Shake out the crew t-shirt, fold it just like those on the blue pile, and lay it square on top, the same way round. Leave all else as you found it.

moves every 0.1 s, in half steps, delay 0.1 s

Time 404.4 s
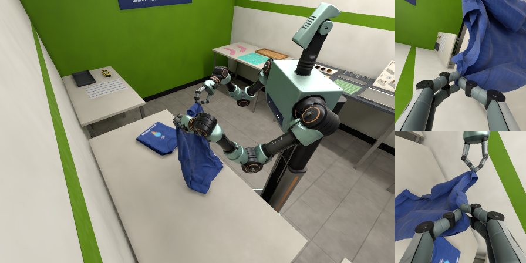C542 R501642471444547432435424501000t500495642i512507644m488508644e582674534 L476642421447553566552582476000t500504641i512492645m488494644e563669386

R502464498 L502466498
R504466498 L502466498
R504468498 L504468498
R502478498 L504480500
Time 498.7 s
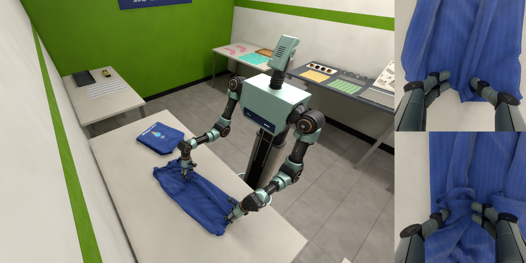C542 R483765433509598481445489417042t500470646i512529647m488529647e542711492 L546767365463592512555511583038t500528646i512473647m488473647e632717406

R500436517494512498500t500498500m500502500 L470442503496512499500i500497500m500497500
R504422528496514495500 L464428508496516499500t500503500i500497500m500497500
R506422529496514495500i500501500m500501500 L467426510497516498500t500503500i500497500m500497500
R504422528496516495500t500499500m500501500 L467426510500516497500
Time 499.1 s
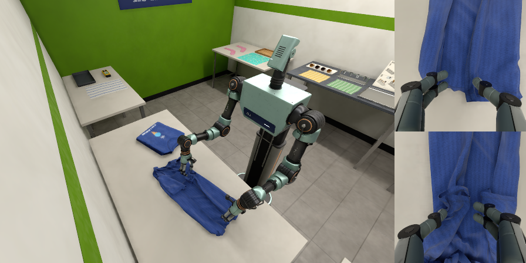C542 R483752435508597476438486423048t500467646i512532647m488532646e541712496 L540756365463592511561515578047t500533646i512469647m488469647e623716404

R504428525496514495500 L470434510500514497500
R502454517498508496500 L481456506498510499500
L493482502
hold
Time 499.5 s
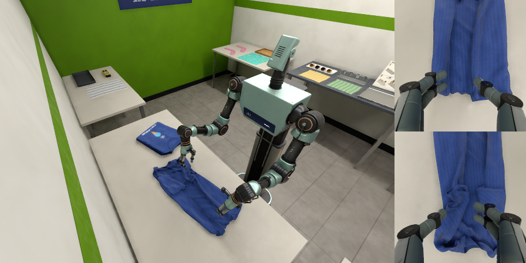C542 R483740439508596474432486428049t500466646i512533647m488533646e539712499 L535745366466593514568514572050t500534646i512467647m488467647e616714403

R501498498
R500498503t500499500i500501500m500501500
R489506522501500498500
R476516542502498497500
